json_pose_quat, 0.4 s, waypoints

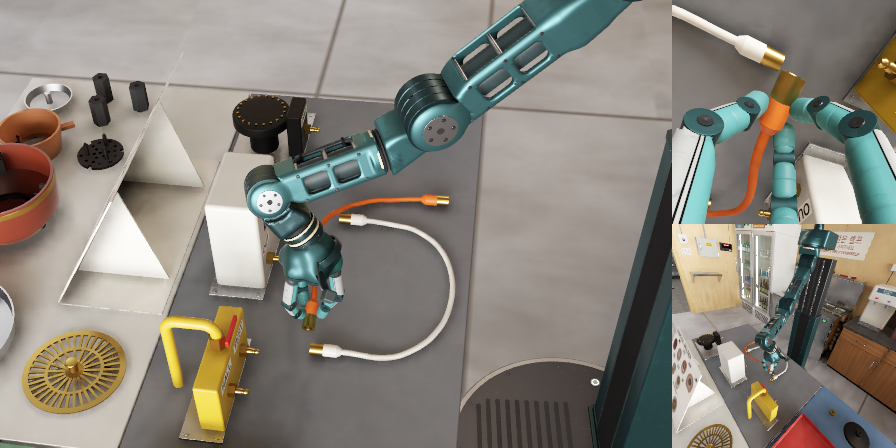R 523 172 900, 9 1 -100, 99 -13 9, 18, tips 0 -23 158, 12 7 153, -13 8 155. Base. Camera 363 1191 2070, 8 -72 -69, -100 -8 -3
{"arm": {"position": [0.523, 0.172, 0.900], "rotation": [0.029, 0.751, 0.659, 0.038], "gripper": 0.018, "thumb": [0.000, -0.023, 0.158], "index": [0.012, 0.007, 0.153], "middle": [-0.013, 0.008, 0.155]}, "base": [0.000, 0.000, 0.000]}

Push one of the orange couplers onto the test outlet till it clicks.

{"arm": {"position": [0.517, 0.182, 0.896], "rotation": [0.037, 0.820, 0.571, 0.026], "gripper": 0.002, "thumb": [0.000, -0.001, 0.149], "index": [-0.001, -0.001, 0.146], "middle": [0.004, -0.003, 0.145]}}
